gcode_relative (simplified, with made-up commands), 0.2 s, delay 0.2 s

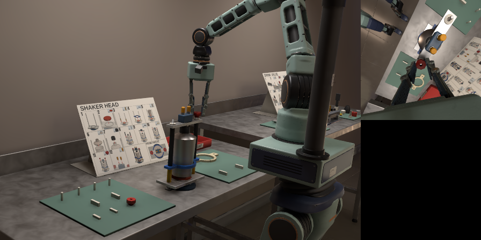R 477 -85 285, 0 0 -100, 70 72 0, 30. Base. Camera -506 1276 619, 60 -77 -22, -78 -63 7

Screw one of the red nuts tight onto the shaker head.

G91 G1 X-0.6 Y-0.4 Z-0.1 A-0.1 B-0.1 C-25.7 S25.5
